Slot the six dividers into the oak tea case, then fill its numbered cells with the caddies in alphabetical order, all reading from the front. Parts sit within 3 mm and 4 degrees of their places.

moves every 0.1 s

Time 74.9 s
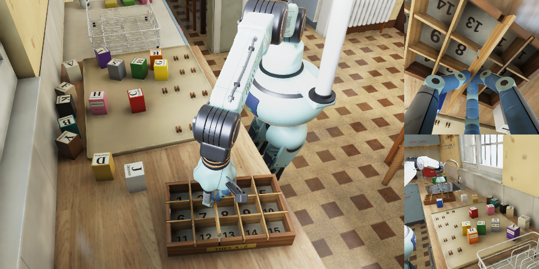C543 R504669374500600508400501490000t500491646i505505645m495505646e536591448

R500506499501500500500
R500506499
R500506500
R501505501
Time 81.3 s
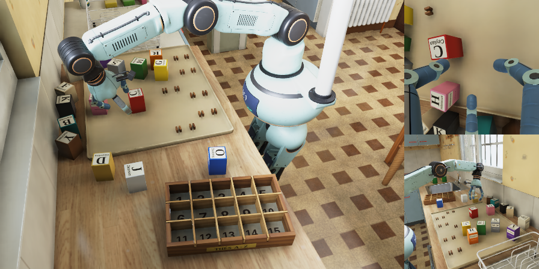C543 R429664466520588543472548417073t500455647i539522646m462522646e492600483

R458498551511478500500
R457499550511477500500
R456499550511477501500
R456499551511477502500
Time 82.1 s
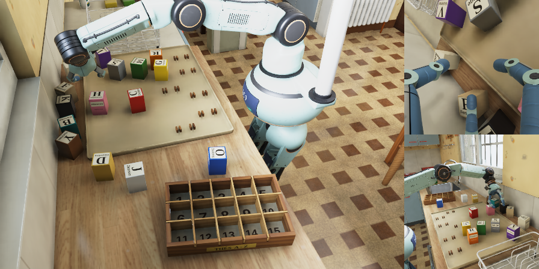C543 R392663511480571568523571433074t500455647i539522646m461522646e485602497

R460500548507479506500
R462499549506483505500
R463501546504488504500
R465505540502492503500
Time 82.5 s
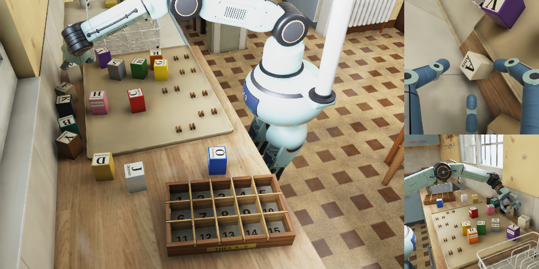C543 R377663530461564567533577446074t500455647i539522646m461522646e482600508

R474508527501496502500
R485509515
R493506506
R497502501
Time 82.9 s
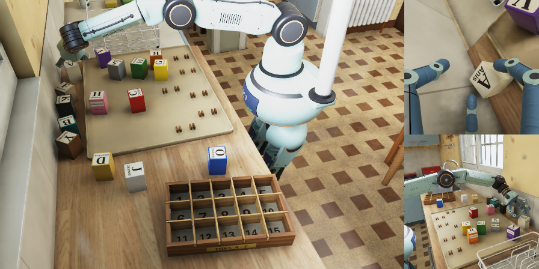C543 R368666541457562566534578448074t500455647i539522646m461522646e479609513

hold
hold
hold
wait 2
R499500499
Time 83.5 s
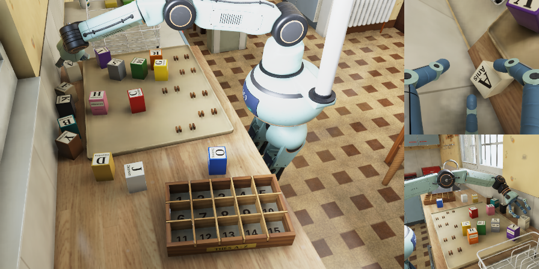C543 R367666540457562566534579448074t500455647i539522646m461522646e479610513

hold
hold
hold
R500509499
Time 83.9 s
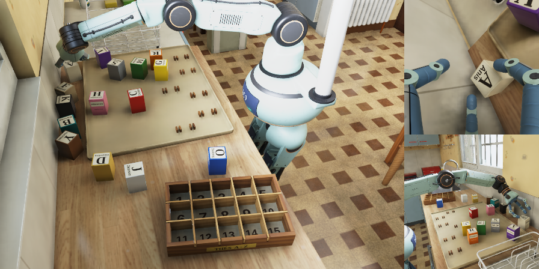C543 R367666540457562565534579448074t500455647i539522646m461522646e479610513

R500516498t500504500i497498500m503498500
R500516499t500508499i490494499m510494499
R500511500t500503500i497499500m503498500
Rt500511498i486492497m514492497
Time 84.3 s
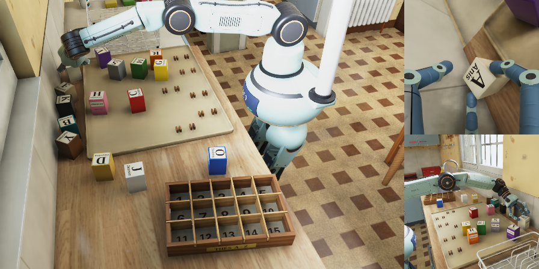C543 R367672540457562566534579448061t500461646i533519646m467519646e478614512

R500502500t500498501i503502501m497502501
hold
Rt500494501i505504501m495505501
Ri502502500m498502500
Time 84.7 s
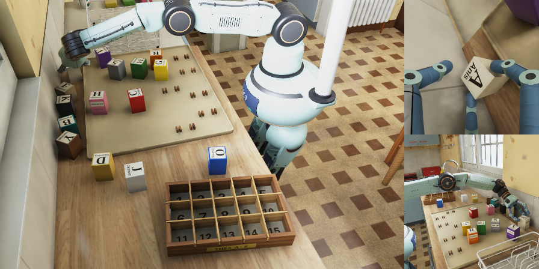C543 R367673540457562565534579448065t500459647i535520647m465520647e478614512

hold
Rt500513500i489494500m511494500
R501500499
R501500498t500513500i489494500m511493500
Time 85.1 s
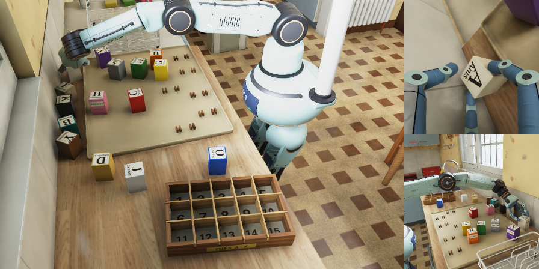C543 R367673540457562565534579448054t500468647i532517648m468518648e478614512

R501500497t500501499i495498498m505497498
R502500497t500508496i483492493m517492493
R503500496t500517491i470485485m530485485
R502496497t500524487i463481478m538482478
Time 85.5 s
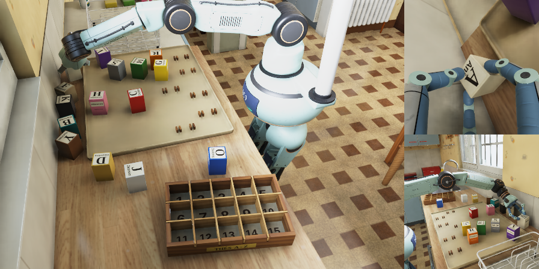C543 R368673538457562565534579448037t500484641i530509645m470509645e478612511

R502488500t500516491m537485479
R506476499500501500500t500505497i464490481m536490481
R513463495t500499501
R524458489500506500500
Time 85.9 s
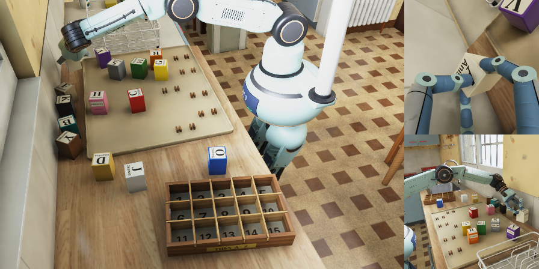C543 R372661537458562566533579448030t500492636i530504644m470504644e481603511

R536460485500516501500
R545471483501523501500
R549482482501527500500t500501500
R552490482500529500500m536494482
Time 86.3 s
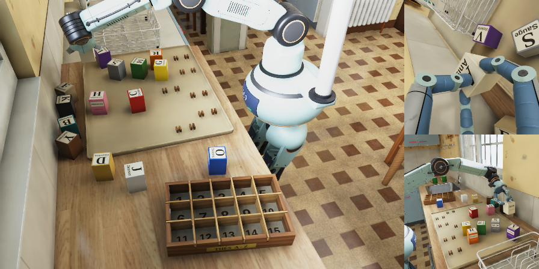C543 R392650530481561577513579440030t500492636i530504644m470504644e486592505

R555493482500530500500
R553496483501526500500
R548499484501521500500
R537501488501514499500
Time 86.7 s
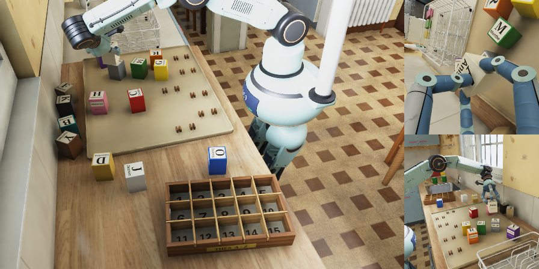C543 R414648523506560580491580440030t500492636i530504644m470504644e489588500

R524501494500508499500i464494482
R513501498
R506501499
hold
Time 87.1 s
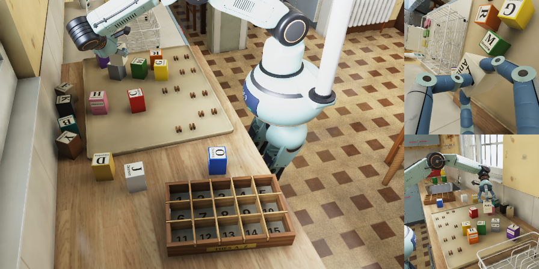C543 R419648522510560579489580441030t500492636i530504644m470504644e491584500

hold
hold
B500501500
B500504500
B500509500
